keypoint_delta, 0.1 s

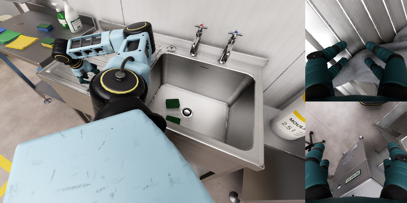R 427 269 -177, 0 100 0, -34 0 94, 112, tips 19 -66 131, 19 66 131, -19 66 131, -19 -66 131. L -323 505 536, 7 93 35, 84 -24 49, 33, tips 19 25 131, 19 -25 131, -19 -25 131, -19 26 131. Camera 1437, 0 80 59, 100 0 0

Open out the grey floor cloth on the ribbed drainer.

R500500500500500500500500500t500500500i500500500m500500500r500500500 L501491500503498503495501498t500500500i500499500m500500500r500499500
